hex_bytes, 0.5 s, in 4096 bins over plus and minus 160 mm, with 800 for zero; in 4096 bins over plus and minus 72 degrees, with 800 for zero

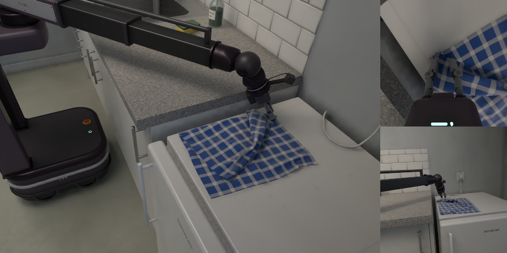R 272 587 734, 51 86 -2, -5 0 -100, 22. Camera 1473, 2 66 75, 100 -3 0

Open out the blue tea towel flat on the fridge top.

84589D6EC7BA914850ADF
